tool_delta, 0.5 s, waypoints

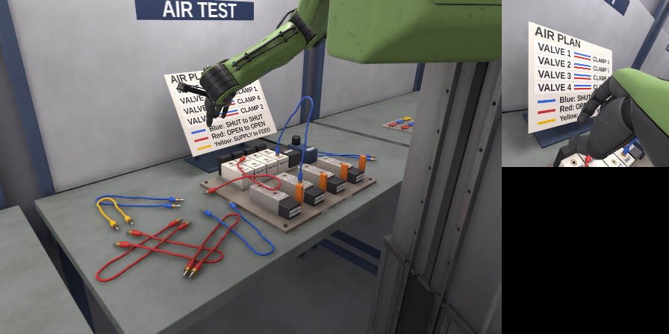R -109 254 944, -21 88 43, 16 -40 90, 4, tips 19 30 125, 21 64 125, 6 33 91, -12 73 122. Base. Camera 1361, 0 39 92, 100 0 0

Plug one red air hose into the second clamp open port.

R472507496494496510501i500500500m500500500r500499499 B500500500
